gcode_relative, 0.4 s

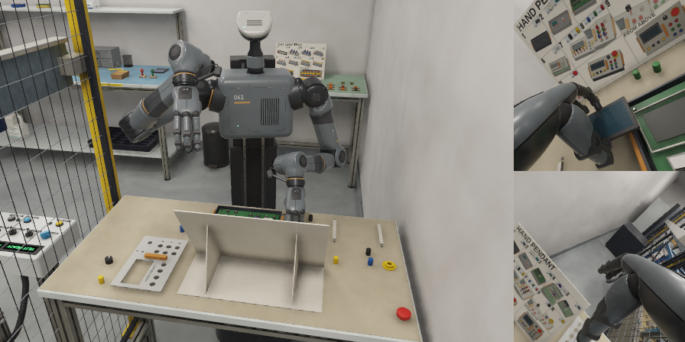R 571 -206 448, 0 0 -100, 100 0 0, 96, tips 17 -13 122, 29 106 123, 6 107 125, -18 107 121. L 437 90 54, 0 0 -100, -100 8 0, 34, tips 16 -12 116, 27 -79 117, 6 -45 63, -14 -43 57. Camera 1590 -120 863, -89 7 -45, 8 100 0

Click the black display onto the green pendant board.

T2 G91 G1 X-25.6 Y-45.1 Z-0.5 A0.0 B0.0 C-1.1 S19.1
